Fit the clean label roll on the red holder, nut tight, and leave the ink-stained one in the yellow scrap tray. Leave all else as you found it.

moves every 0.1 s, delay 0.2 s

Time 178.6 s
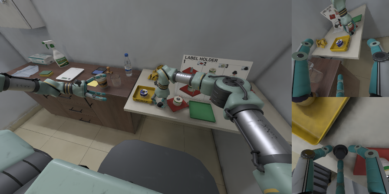C546 R527634364500600500600500490047t500468647i528516647m473516647e572559311 L438599360591530529531499405142t500582647i571459647m429459647e373532292

Rt500513500i490494500m510494500
Rt500513500i489494500m511494500
Rt500503499i496498499m504498499
Rt500509496i488493495m512493495
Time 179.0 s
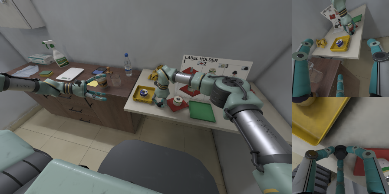C546 R526634364500600500600500490028t500479647i520511647m481511647e572559311 L438599360591530529531499405142t500582647i571459647m429459647e373532292

Rt500517492i479488488m521488488
Rt500522489i474485483m526485483
hold
Rt500519490
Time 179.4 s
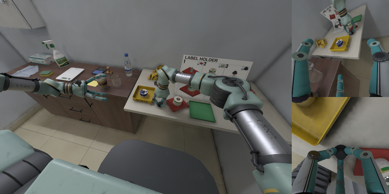C546 R526634364500600500600500490022t500482646i517510646m483510646e572559311 L438599360591530529531499405142t500582647i571459647m429459647e373532292

hold
Rm524487485
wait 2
R501494498500498500500
R502489498500495500500
R504480498500488500500
R508471499500480500500e505486499
